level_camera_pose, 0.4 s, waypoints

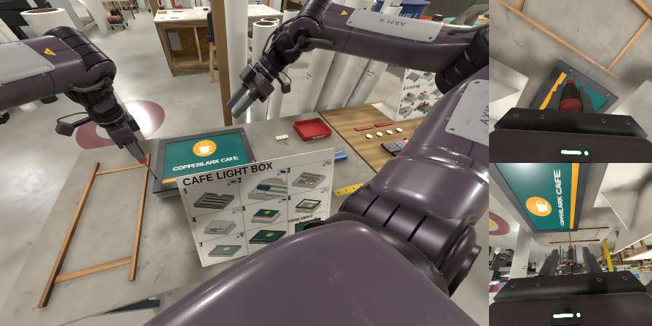R -32 275 439, -67 71 -23, 32 0 -95, 47. L -336 373 348, 0 100 0, -66 0 75, 29. Base. Head -32 50. Camera 1462, 0 77 63, 100 0 0
R492569360433571477532500405047 L416593337500600500434500575029 B500500500 E500500

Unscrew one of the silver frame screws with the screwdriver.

L416594337500600500400500502000
